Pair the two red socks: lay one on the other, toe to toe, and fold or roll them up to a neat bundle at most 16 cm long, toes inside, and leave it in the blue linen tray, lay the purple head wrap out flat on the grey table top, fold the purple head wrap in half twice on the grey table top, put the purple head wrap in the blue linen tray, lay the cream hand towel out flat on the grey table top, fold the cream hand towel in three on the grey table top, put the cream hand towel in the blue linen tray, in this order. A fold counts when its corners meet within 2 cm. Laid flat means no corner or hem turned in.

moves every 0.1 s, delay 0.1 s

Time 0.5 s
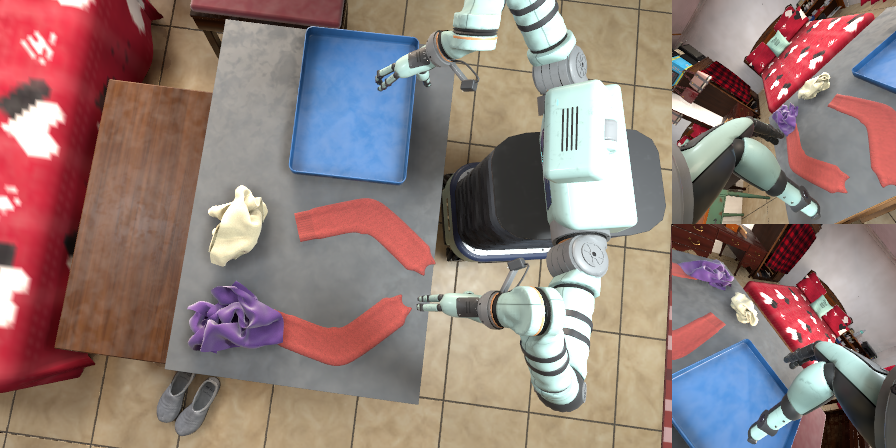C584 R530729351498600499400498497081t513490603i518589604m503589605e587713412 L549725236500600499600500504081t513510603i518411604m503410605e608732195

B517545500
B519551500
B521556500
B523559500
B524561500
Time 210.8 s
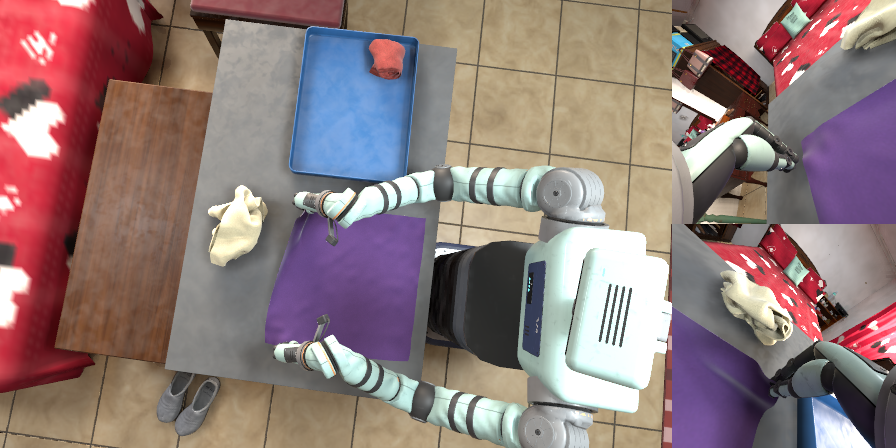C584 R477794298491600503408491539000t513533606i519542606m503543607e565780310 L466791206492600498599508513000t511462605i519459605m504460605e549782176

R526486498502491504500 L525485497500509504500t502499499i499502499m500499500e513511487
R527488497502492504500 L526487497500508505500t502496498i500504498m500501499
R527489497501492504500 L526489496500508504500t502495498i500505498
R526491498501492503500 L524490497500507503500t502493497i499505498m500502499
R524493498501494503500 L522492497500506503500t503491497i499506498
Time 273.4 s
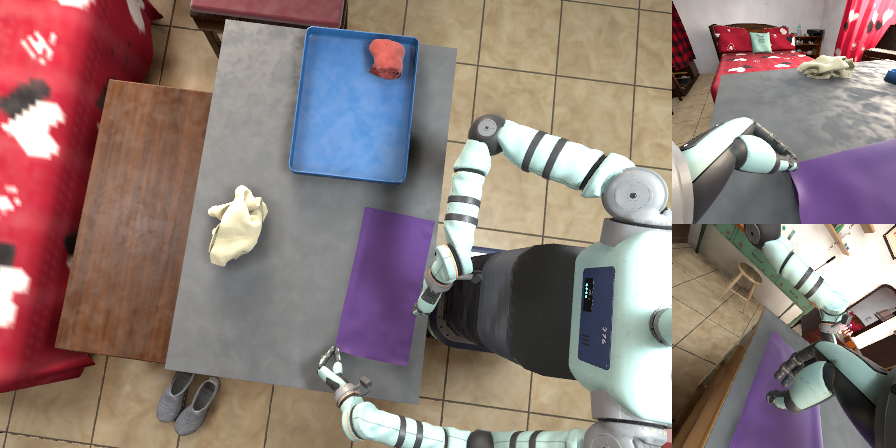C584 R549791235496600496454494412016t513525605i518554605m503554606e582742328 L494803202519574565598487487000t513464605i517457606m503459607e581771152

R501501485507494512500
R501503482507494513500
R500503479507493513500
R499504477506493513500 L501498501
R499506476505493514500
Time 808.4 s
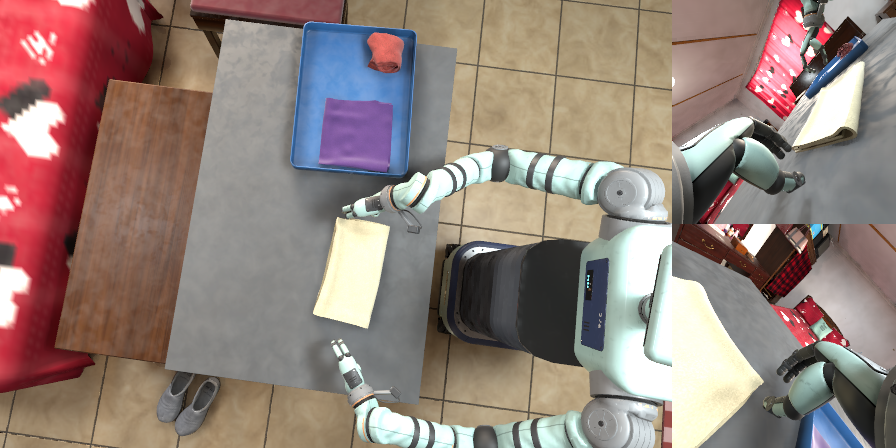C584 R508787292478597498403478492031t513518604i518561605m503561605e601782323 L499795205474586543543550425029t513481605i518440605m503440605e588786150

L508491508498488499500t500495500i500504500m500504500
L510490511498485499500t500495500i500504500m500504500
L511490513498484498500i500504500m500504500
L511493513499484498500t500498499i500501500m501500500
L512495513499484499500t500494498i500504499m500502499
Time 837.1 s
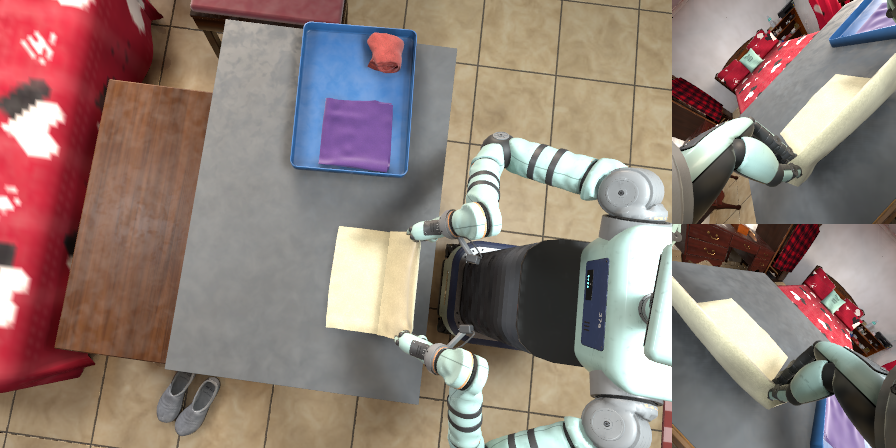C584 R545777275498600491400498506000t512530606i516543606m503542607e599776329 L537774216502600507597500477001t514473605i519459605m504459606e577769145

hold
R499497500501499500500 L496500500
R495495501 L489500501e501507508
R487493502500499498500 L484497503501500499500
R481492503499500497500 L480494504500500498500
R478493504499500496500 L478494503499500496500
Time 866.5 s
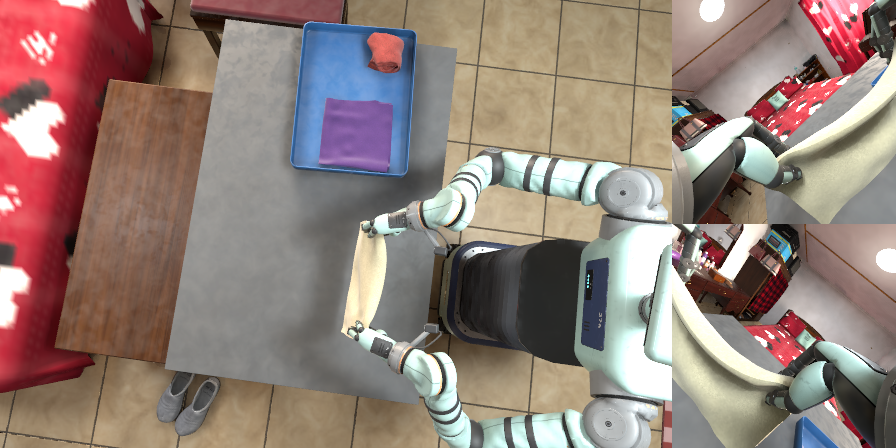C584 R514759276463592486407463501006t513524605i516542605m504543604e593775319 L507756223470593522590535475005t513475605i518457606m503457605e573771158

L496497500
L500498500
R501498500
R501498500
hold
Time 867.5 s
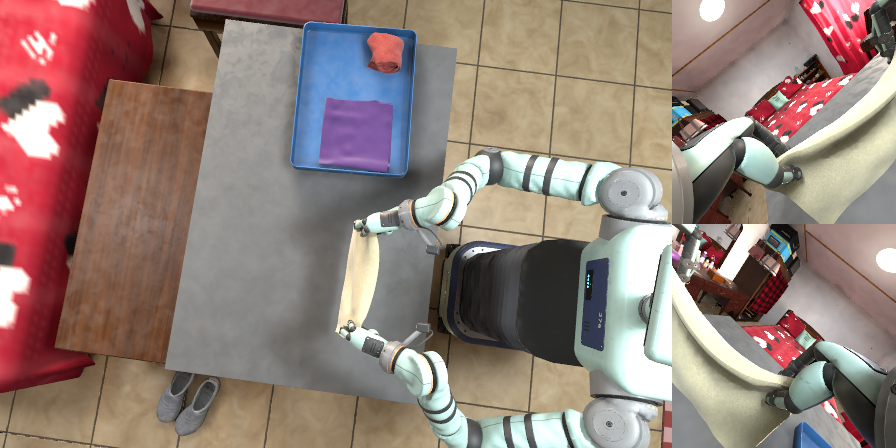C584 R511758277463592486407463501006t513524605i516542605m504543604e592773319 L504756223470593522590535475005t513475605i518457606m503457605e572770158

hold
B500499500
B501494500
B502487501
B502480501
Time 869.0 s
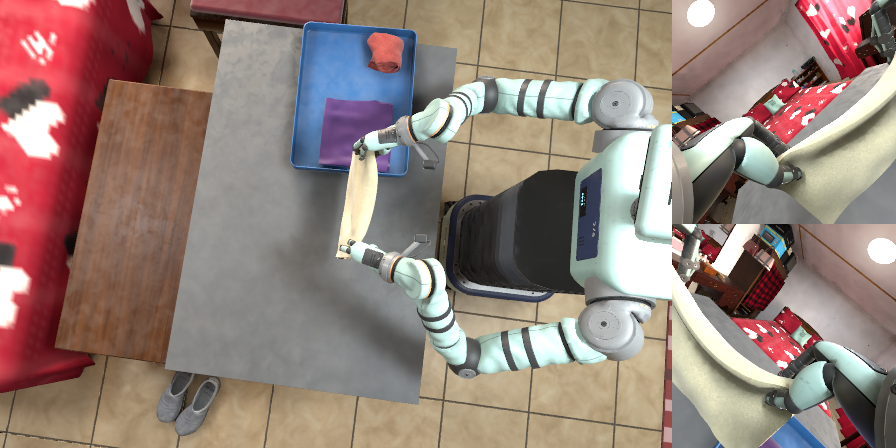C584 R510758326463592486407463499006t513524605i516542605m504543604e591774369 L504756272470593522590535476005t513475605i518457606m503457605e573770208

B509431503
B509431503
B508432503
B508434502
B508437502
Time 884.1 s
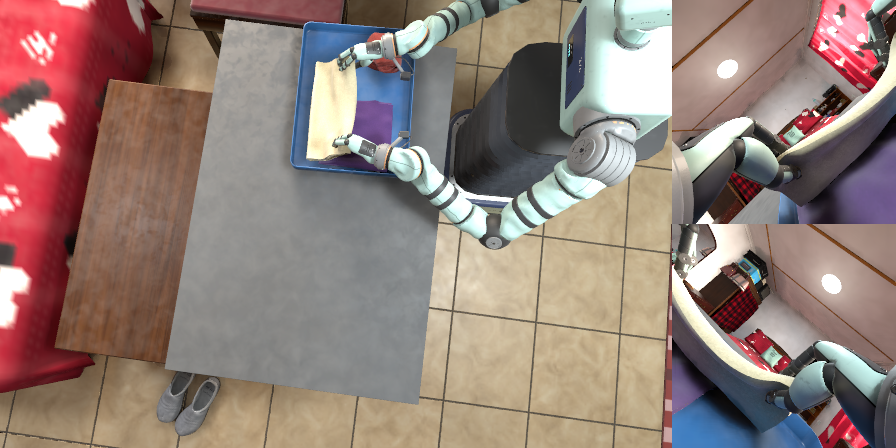C584 R499789391434574487426433495006t513525605i516543606m504543605e602793443 L498786337438575523572566480005t513474605i518456606m503457606e600790280

R507507500499500491500 L506507500499500491500
R506508500499500490500 L506506501499500490500e493491494
R505508500499500489500 L506505501499500489500
R505507500499500489500 L505506500499500489500
R505507500499500489500 L505506500499500489500
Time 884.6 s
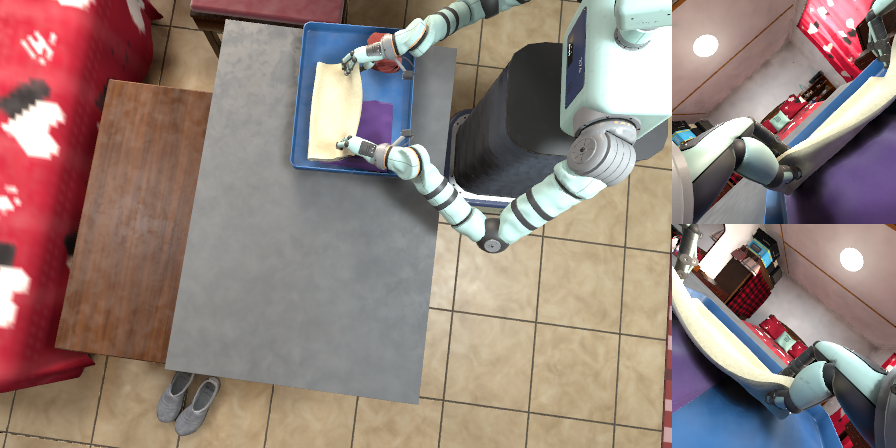C584 R503795391449585485415448496006t513524605i516542606m504543604e602793442 L501792337453585522583551480005t513474605i518457606m503457605e597787277

R504506500499500490500 L504505500499500490500
R504505500500500491500 L504504500499500491500
R503503501500500493500e493494502 L503503500499500493500
R502501501499500495500 L502501500499500495500
hold
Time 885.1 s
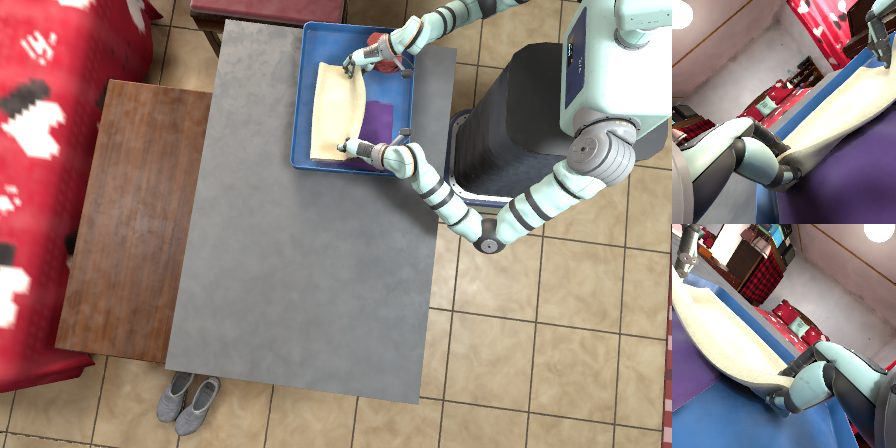C584 R505799391463592485408462496006t513524605i516542605m504543604e600791441 L503795337467592520591537479005t512475605i518457606m503457605e594784277

R502499501500500499500
hold
R501498500
hold
Rt501512497i501497499m499503500 Lt501489497i499504498m500499499
Rt500500499i502513502m499513502 Lt500501499i500490501m500488501
Rt500493499i501519500m500517501 Lt500509499i500481499m500481500
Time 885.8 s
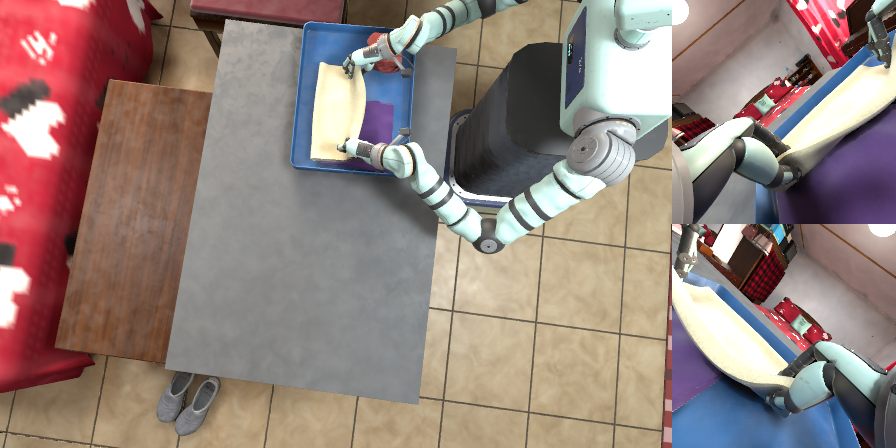C584 R505800391465592484407464496007t513524605i517542605m504543604e599791441 L503796337468593520591536479005t512475605i518457606m503457605e593783277

Rt500490499i500519500m500514500 Lt500511500i499482500m500485500
Ri500514498m500511500 Lt500510499i499486498m500488499
Rt500496500i500506499m500506500 Lt500505500i500494500m500495500
Rm500503500 Lt500501500i500499500
hold
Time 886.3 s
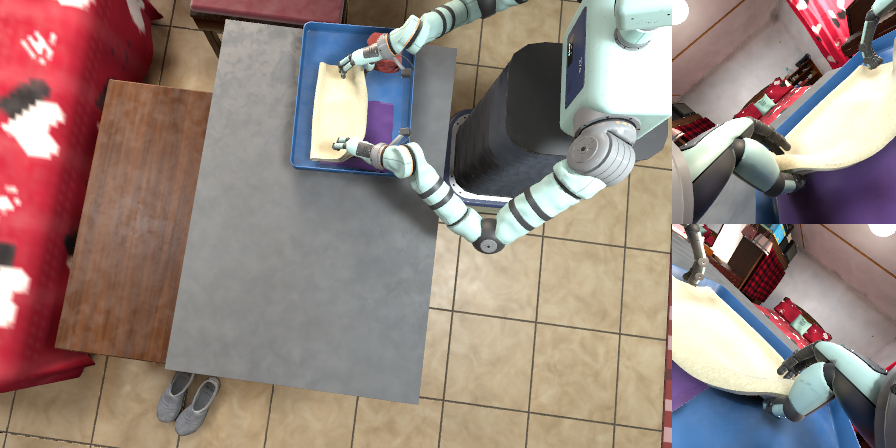C584 R505800391465592484407464496035t513515604i518563605m503562605e599791441 L503796337468593520591536479035t512485604i517436605m503437605e593783277

Li500501500
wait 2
Re497498504 L501498501500500499500
R504498501500500498500 L504498500500500497500
R506497501499499494500 L506497499500500494500
R509495500499499491500 L509495499500500491500
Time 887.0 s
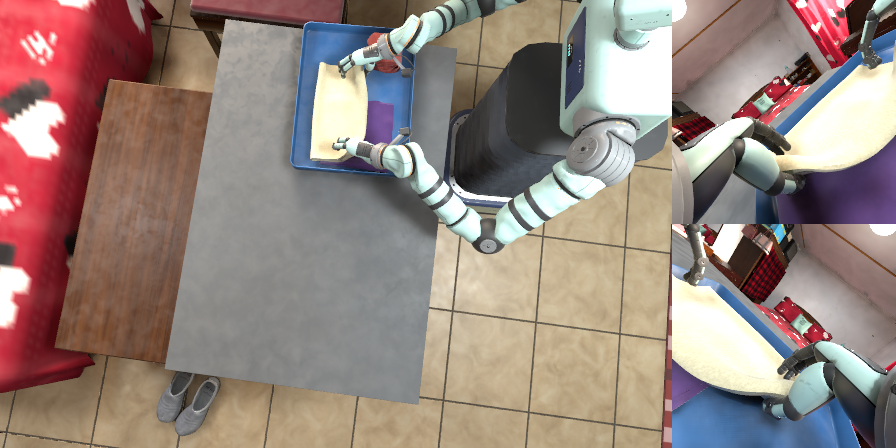C584 R506800391466593484406465496036t513515604i518563605m503563605e599791442 L503796337471593520592533479035t512485605i518437606m503437605e593783276

R511494499499500490500e493493499 L511494499499500489500
R511492499499500490500e491491502 L511492499499500489500
R511490500499500490500 L511490500499500491500
R510488500499500492500e492493498 L510489500499501492500
R508487500500500494500 L508487500499501494500
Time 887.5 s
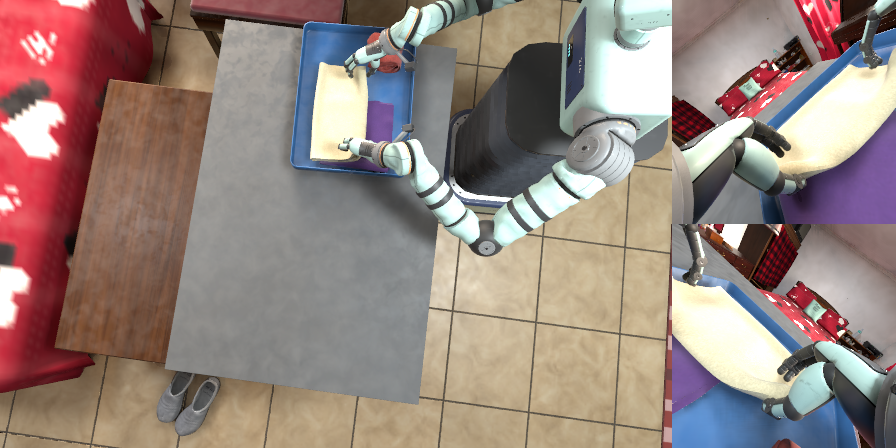C584 R512797390483597482402482496036t513515604i518563605m503563605e596788441 L509793336488597519596516479035t512485605i518437606m503437605e589778275

R506486500 L506486500499500497500
R505485500500500499500 L505486500
R505486500e495495501 L505486501500500499500
R504486501 L505487501
R503486501 L504488500
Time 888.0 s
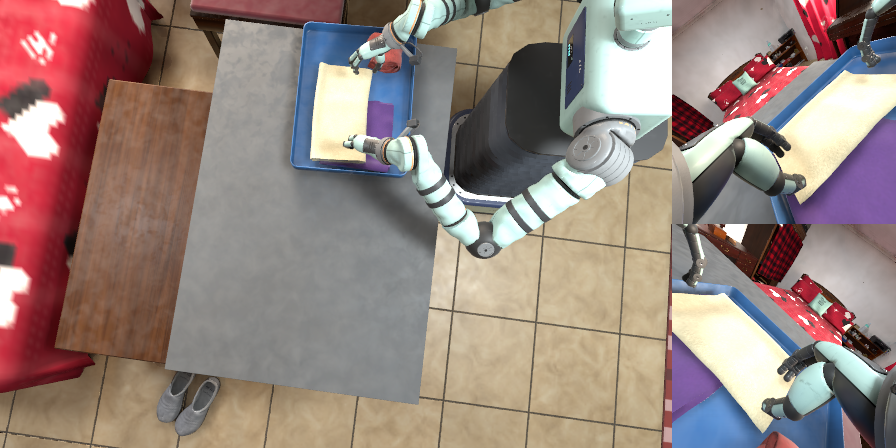C584 R515790390489598482401488496036t513515604i518563605m503563605e593785440 L512787336494598519597510479035t512485605i518437606m503437605e587774273

R503487500e494494501 L503489501
R502490500 L501491501
R501493501 L501494501
R501495500 L501496500
R501497500
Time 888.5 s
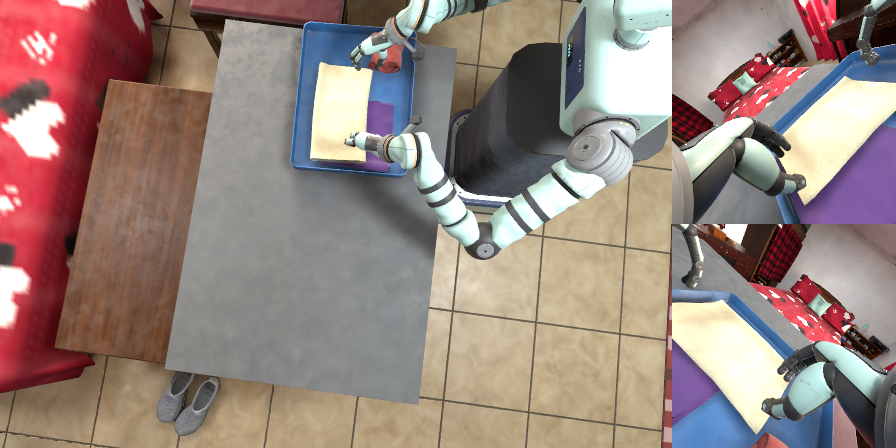C584 R516785390489598482401488497036t513515604i518563605m503563605e591783440 L513782336494598518597510479035t512485605i518437606m503437605e585771273

hold
hold
R504494505t500495500i500505500m500506500 L494498501498498499500t500498500i500502500m500501500
R508488509501500501500t500489500i500511500m500511500 L487498502496497497500t501493499i500504499m500502499
R510484513503500502500t500488500i500511500m500512500 L481499503495496495500t500498500i500501500m500501500
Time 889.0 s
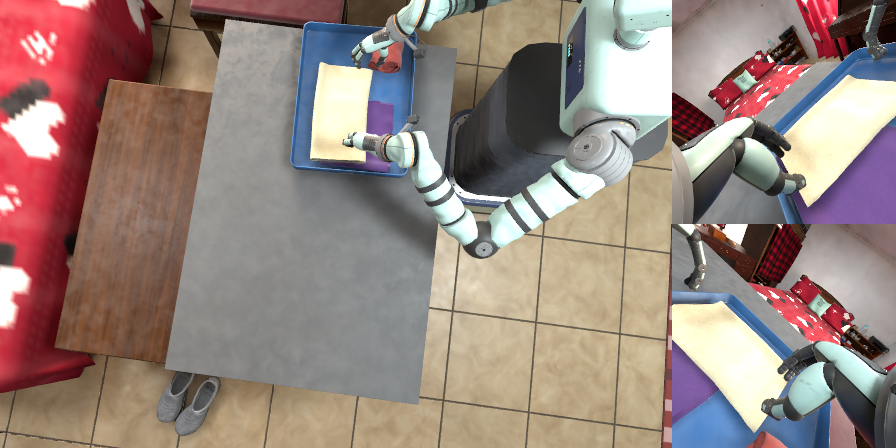C584 R516783391488598482401488496040t513513605i518566605m503566605e591783441 L510782336495599517598508480034t512484605i518438606m503437605e584771273

R512481516503500502500 L477499502494494494500t500494499i500504499m500502500
R514480518503501502500t500496500 L478499502493494493500t500501500i500500501
R514481518503501502500m500501500 L481500501494495494500
R515481518502500502500 L483503500495495494500i500499500
R516482518503500502500 L485505499495495494500
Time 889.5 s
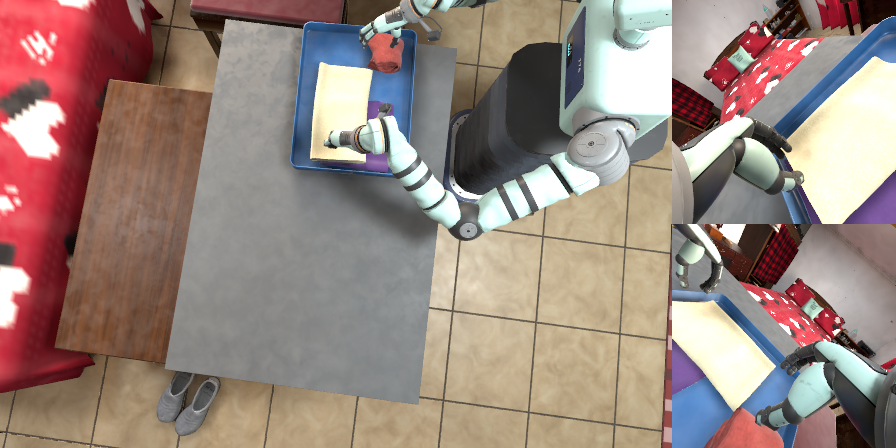C584 R523774400484598487401483496060t513503605i518575605m503576605e592783444 L499784336507600506599493490029t513481604i518440606m503439605e574764283

R516483519503500502500 L486506499495496494500
R515483520502500502500 L488508499496497495500
R515484520502501502500 L490508500497497496500
R515485521503501502500 L492508500498498497500
R514486522503501502500 L495508500499499499500
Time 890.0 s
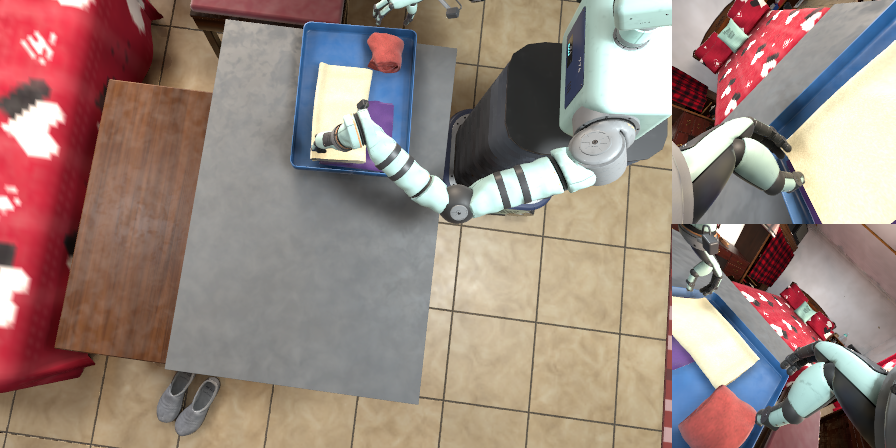C584 R530765412479597492402479496060t513503605i518575605m503576605e593784448 L492789335518598500598482497029t513481604i518440605m503439605e568759293

R513487522502501502500 L497508500
R513488523502500502500 L498507500
R512489524503500502500e506494524 L498506501
R511490524502501502500e507490531 L499506501
R510492521501501502500 L500506500
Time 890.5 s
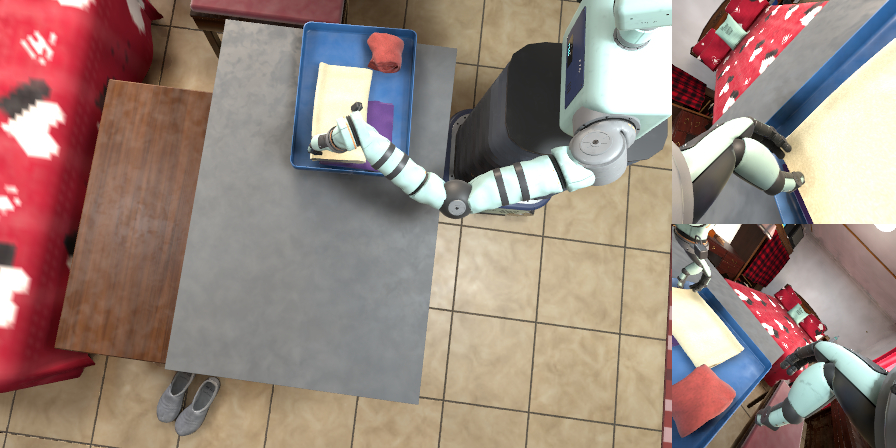C584 R536759425474597497403474496060t513503605i518575605m503576605e595782457 L489794335519598499598481498029t513481604i518440605m503439605e567760296

R508494516501500501500e506495518 L501504500
R505495510501500500500 L501502500
R503496505501500500500e502496507
hold
hold
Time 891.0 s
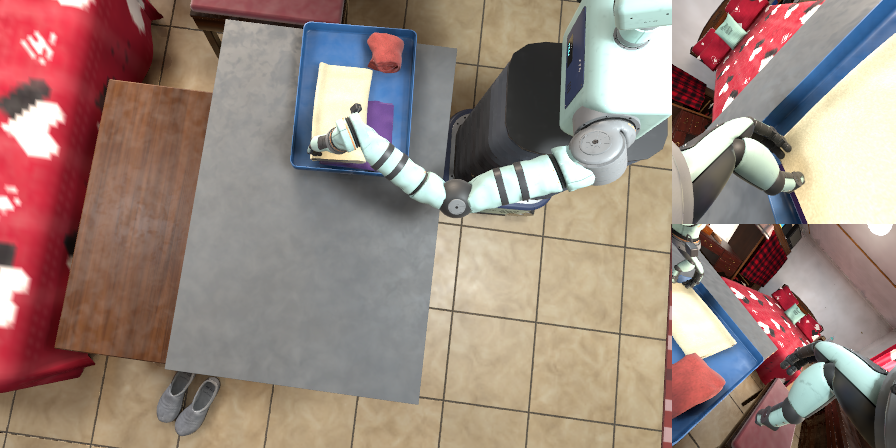C584 R539757431473596498404473496060t513503605i518575605m503576605e598779467 L489796335519598499598481498029t513481604i518440605m503439605e568761296

hold
hold
hold
L501498499
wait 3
L500499500
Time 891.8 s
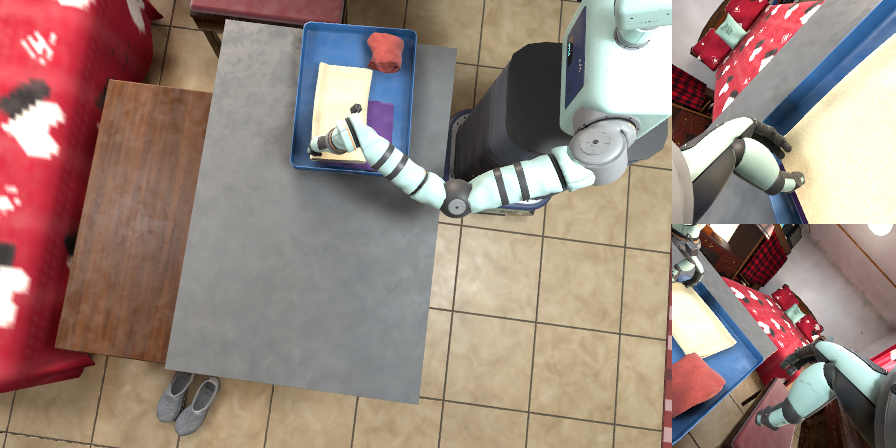C584 R539757431473596498404473496060t513503605i518575605m503576605e598779467 L489796335519598499598481498029t513481604i518440605m503439605e568761296

L499499500
L498499500
L496499500
L496500500499500500500
L497500500
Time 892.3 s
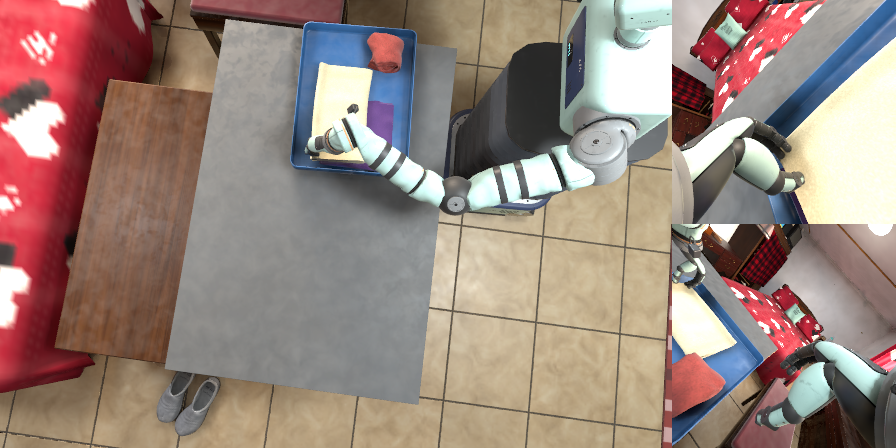C584 R539757431473596498404473496060t513503605i518575605m503576605e598779467 L487796335519598499598481498029t513481604i518440605m503439605e567760298

L498499500
L499498500
hold
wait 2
L500499500
L498500500
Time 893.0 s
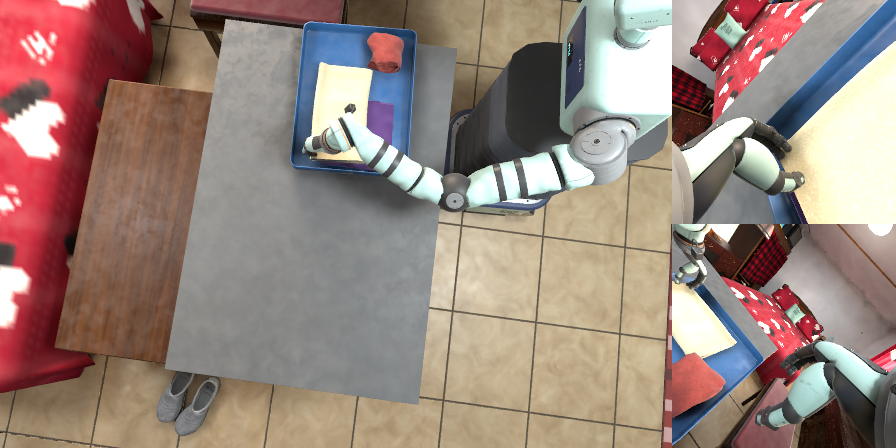C584 R539757431473596498404473496060t513503605i518575605m503576605e598779467 L485797335519598499598481498029t513481604i518440605m503439605e566759299

L498500500
L498500500
L498500500
L499499500501500501500
L500498500
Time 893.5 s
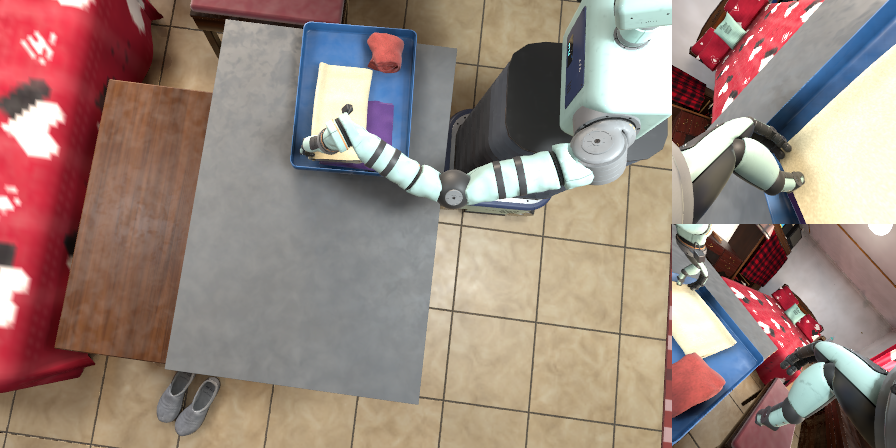C584 R539757431473596498404473496060t513503605i518575605m503576605e598779467 L484798335519598499598481498029t513481604i518440605m503439605e565758301

hold
hold
L501495500
L501492500500499499500
L501488500
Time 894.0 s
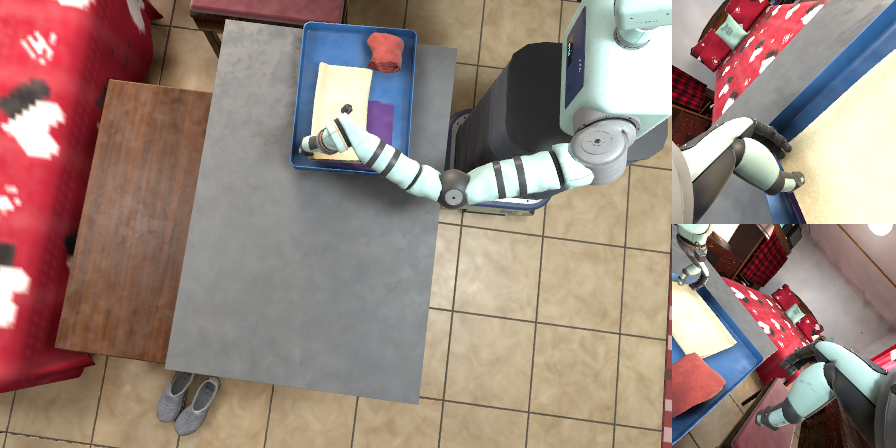C584 R539757431473596498404473496060t513503605i518575605m503576605e598779467 L483797335518598500598481498029t513481604i518440605m503439605e565758301

L502486500499500500500
L503485500
L504485500
L504486500
L504487499
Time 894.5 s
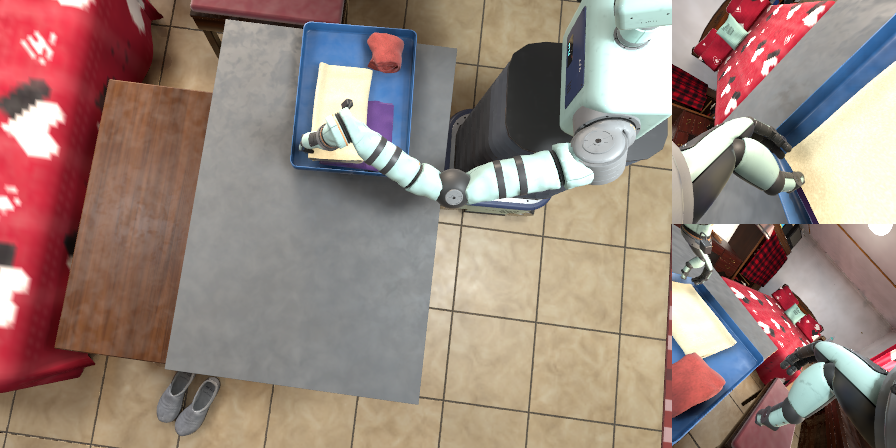C584 R539757431473596498404473496060t513503605i518575605m503576605e598779468 L484790336519598499598481499029t513481604i518440605m503439605e565755301

L503490500
L503493500
hold
hold
hold
L508492499500501503500t500506500i500494500m500494500
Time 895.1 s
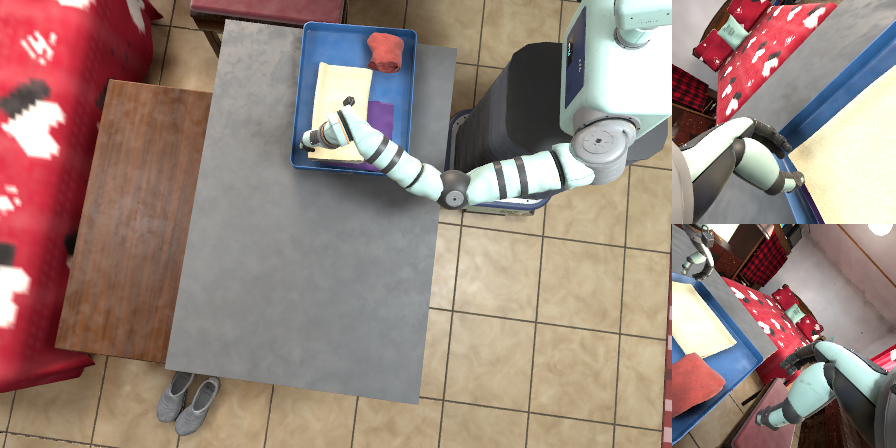C584 R539757431473596498404473496060t513503605i518575605m503576605e598779467 L485787336519598499598481498029t513481604i518440605m503439605e564754300

L515484498501503506500t500512500i500488500m500488500
L522478495501504509500t500517500i500484500m500484500
L528473493501505511500t500516500i500485500m500485500
L531472492502506511500
L532473490502506510500
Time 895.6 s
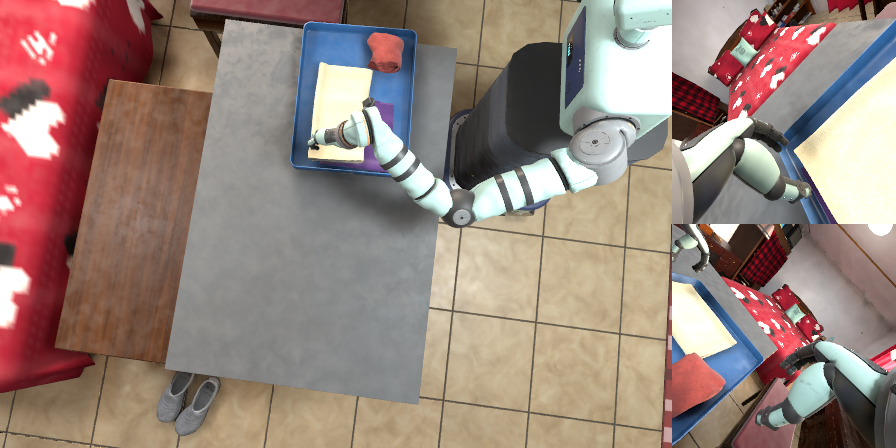C584 R539757431473596498404473496060t513503605i518575605m503576605e598779468 L493778334505600499600495493060t513497605i518424605m503424605e569758288

L531475486501505508500
L529476482501504507500
L526478478501503507500
L525480475501503506500
L524482472501503505500
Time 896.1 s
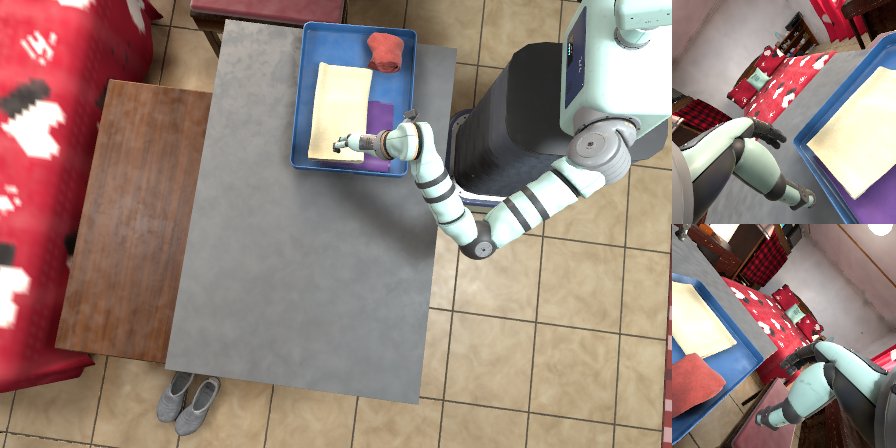C584 R539757431473596498404473496060t513503605i518575605m503576605e598779467 L508765326487599501598513484070t513502604i518420605m503420605e580759270

L524484470501503504500
L523486470501504504500
L522487469501504504500
L521489470501503503500e530500479
L518491473501503502500
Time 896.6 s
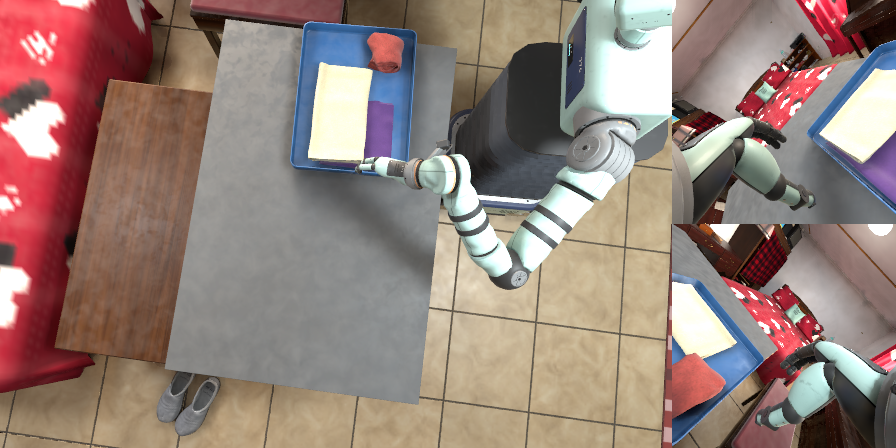C584 R539757431473596498404473496060t513503605i518575605m503576605e598779467 L521757310478597505595523478070t513502604i518420605m503419605e597756254

L513494479
L508496486500501501500
L505497494
L502498499
hold
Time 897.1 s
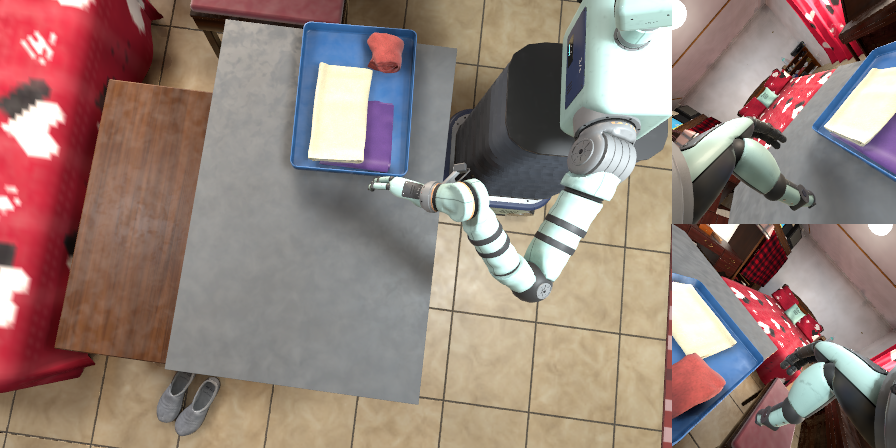C584 R539757431473596498404473496060t513503605i518575605m503576605e598779468 L527754300475597507593526475070t513502604i518420605m503419605e607757248

hold
hold
hold
hold
hold
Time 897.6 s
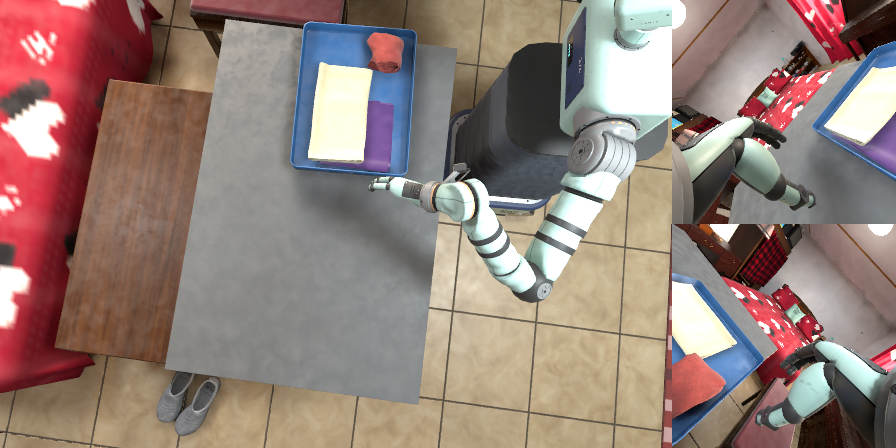C584 R539757431473596498404473496060t513503605i518575605m503576605e598779468 L526755300475597506593526475070t513502604i518420605m503419605e607757248

hold
hold
hold
hold
hold
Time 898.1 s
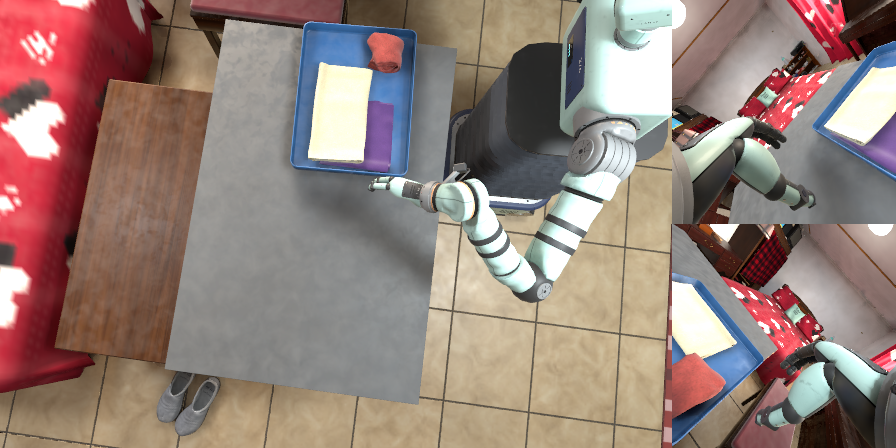C584 R539757431473596498404473496060t513503605i518575605m503576605e598779468 L526755300475597506593526475070t513502604i518420605m503419605e607757248

done
